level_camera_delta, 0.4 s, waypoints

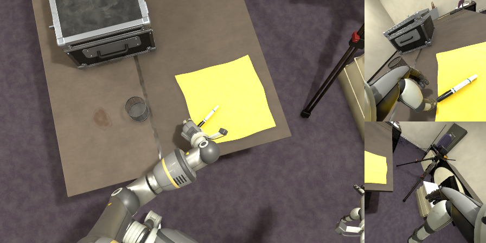R 454 846 -53, 0 100 0, 50 0 87, 81, tips 13 -10 103, 18 89 104, 3 89 105, -11 90 102, -24 88 86. L 39 1102 207, 16 97 18, 74 1 -68, 34, tips 13 -16 104, 20 -62 106, 5 -63 105, -9 -34 55, -18 -33 50. Camera 1181, -1 98 21, 100 1 0

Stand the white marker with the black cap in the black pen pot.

R500500500 L517567519500500499501t500501500i500501500m500500500r500500500l500500500
